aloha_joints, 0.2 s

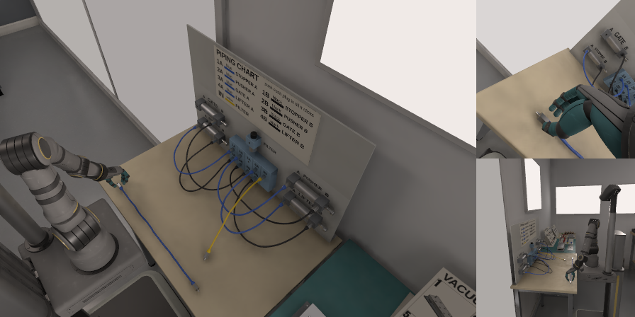R joints -103 10 -37 145 -66 28 128, 252 239 31, -4 2 -100, 100 1 -4, 21, tips 12 23 105, 18 56 106, 4 56 106. Torso joints 568. Base. Camera 108 -642 1058, 43 50 -75, 76 -65 1
[-1.805, 0.167, -0.643, 2.531, -1.156, 0.489, 2.230, 0.26, 0.012, 0.023, 0.105, 0.018, 0.056, 0.106, 0.004, 0.056, 0.106, 0.568, 0.000, 0.000, 0.000]

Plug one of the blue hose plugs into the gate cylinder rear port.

[-1.807, 0.236, -0.643, 2.527, -1.197, 0.440, 2.309, 0.25, 0.012, 0.022, 0.105, 0.018, 0.057, 0.106, 0.004, 0.056, 0.106, 0.568, 0.000, 0.000, 0.000]
